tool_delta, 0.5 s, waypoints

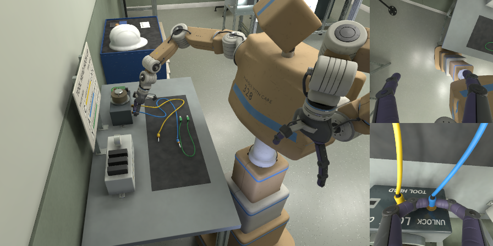R -286 928 1147, -41 91 -8, 19 0 -98, 9, tips 0 -12 130, 0 14 130. L 272 501 436, 0 100 0, -46 0 89, 126, tips 0 75 146, 0 -74 147. Base. Camera 975, -1 66 75, 100 1 0

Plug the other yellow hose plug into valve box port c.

R503502458499500498514t500492500i500505500 L501500500 B500500500
